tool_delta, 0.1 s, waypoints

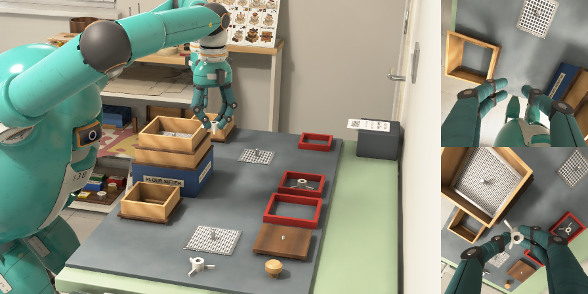R -11 499 1370, 1 100 0, 89 -1 46, 10, tips 0 -13 145, 12 14 146, -12 15 146. L -47 545 1638, -1 100 -1, 2 -1 -100, 22, tips 0 20 145, 12 -19 147, -12 -19 146. Base. Camera 688, 0 38 93, 100 -1 0

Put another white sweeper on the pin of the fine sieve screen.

R578451497500500519490t500514494i500488495m500490496 L522413536501501523499t500500500i500499500m500500500 B500500500
